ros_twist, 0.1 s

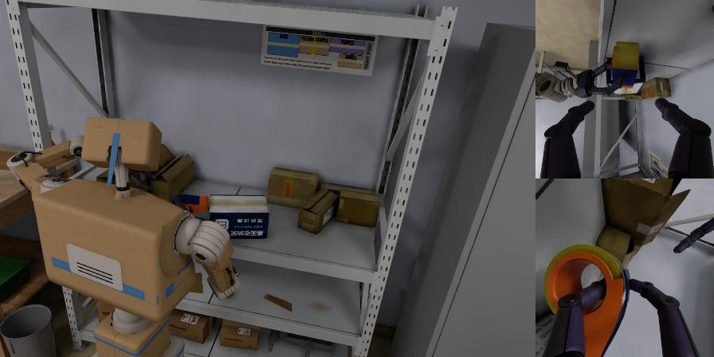R 462 125 143, 71 70 -9, -15 27 95, 20, tips 0 -25 147, 0 11 144. L 420 217 231, 42 -74 -53, 87 49 0, 90, tips 0 53 146, 0 -53 147. Base. Camera -760 -724 976, 85 31 -43, 37 -92 7

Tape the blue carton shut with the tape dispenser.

right_twist: {linear: {x: 0.014, y: -0.015, z: -0.055}, angular: {x: 0.21, y: 0.23, z: -0.04}}
right_gripper: {position: 0.005}
right_thumb: {thumb_x: 0.000, thumb_y: 0.000, thumb_z: 0.000}
right_index: {index_x: 0.000, index_y: 0.000, index_z: 0.000}
left_twist: {linear: {x: 0.000, y: 0.000, z: 0.000}, angular: {x: 0.00, y: 0.00, z: 0.00}}
left_gripper: {position: 0.090}
left_thumb: {thumb_x: 0.000, thumb_y: 0.000, thumb_z: 0.000}
left_index: {index_x: 0.000, index_y: 0.000, index_z: 0.000}
cmd_vel: {linear: {x: 0.000, y: 0.000}, angular: {z: 0.00}}
